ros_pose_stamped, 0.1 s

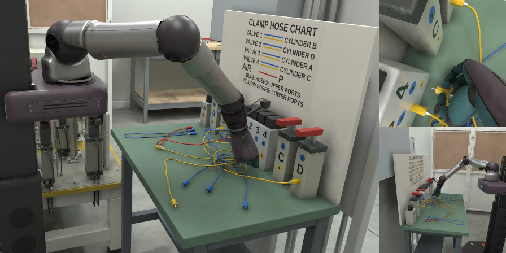R 602 -180 901, 51 46 -73, -9 -81 -57, 1, tips 18 35 106, 18 57 107, 7 46 61, -10 43 54, -22 43 50. Base. Camera -162 -1027 1393, 49 81 -33, 86 -50 7
pose: {position: {x: 0.6022, y: -0.1796, z: 0.9006}, orientation: {x: -0.922, y: 0.120, z: -0.237, w: 0.280}}
gripper: {position: 0.0014}
thumb: {thumb_x: 0.0180, thumb_y: 0.0351, thumb_z: 0.1056}
index: {index_x: 0.0184, index_y: 0.0573, index_z: 0.1075}
middle: {middle_x: 0.0066, middle_y: 0.0458, middle_z: 0.0607}
ring: {ring_x: -0.0104, ring_y: 0.0434, ring_z: 0.0542}
little: {little_x: -0.0223, little_y: 0.0425, little_z: 0.0496}
base: {forward: 0.0000, left: 0.0000, turn_left: 0.000}

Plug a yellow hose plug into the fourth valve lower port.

pose: {position: {x: 0.6022, y: -0.1798, z: 0.9005}, orientation: {x: -0.922, y: 0.121, z: -0.237, w: 0.280}}
gripper: {position: 0.0000}
thumb: {thumb_x: 0.0189, thumb_y: 0.0463, thumb_z: 0.0995}
index: {index_x: 0.0206, index_y: 0.0460, index_z: 0.1012}
middle: {middle_x: 0.0066, middle_y: 0.0458, middle_z: 0.0617}
ring: {ring_x: -0.0104, ring_y: 0.0443, ring_z: 0.0549}
little: {little_x: -0.0223, little_y: 0.0425, little_z: 0.0506}
